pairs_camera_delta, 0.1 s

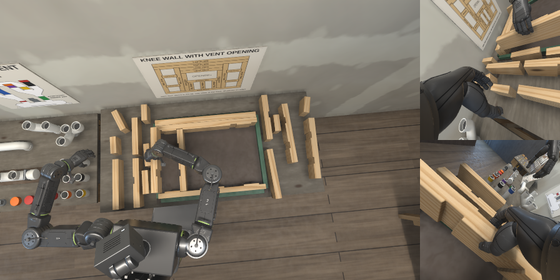R -320 111 1308, 12 25 96, -98 16 8, 32, tips 14 17 104, 18 62 105, 4 62 105, -11 61 102, -23 60 91. L -648 111 1218, 1 20 98, -58 80 -16, 49, tips 12 -9 105, 18 -70 106, 4 -70 105, -11 -70 102, -23 -71 91. Base. Camera 1460, 0 -20 -98

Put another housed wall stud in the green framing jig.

R: position x=+1 y=+2 z=+6 rotation rx=+1.4 ry=-0.4 rz=+0.1 grip=-15 thumb thumb_x=+2 thumb_y=+37 thumb_z=-16 index index_x=-1 index_y=-20 index_z=-6 middle middle_x=-1 middle_y=-10 middle_z=-3 ring ring_x=+1 ring_y=-4 ring_z=-1 little little_x=+0 little_y=-2 little_z=+0 | L: position x=+0 y=+0 z=+0 rotation rx=+0.0 ry=-0.1 rz=+0.0 grip=-1 thumb thumb_x=+0 thumb_y=+1 thumb_z=+0 index index_x=+0 index_y=-1 index_z=+0 middle middle_x=+0 middle_y=+0 middle_z=+0 ring ring_x=+0 ring_y=+0 ring_z=+0 little little_x=+0 little_y=+0 little_z=+0 | base forward=+0 left=+0 turn_left=+0.0
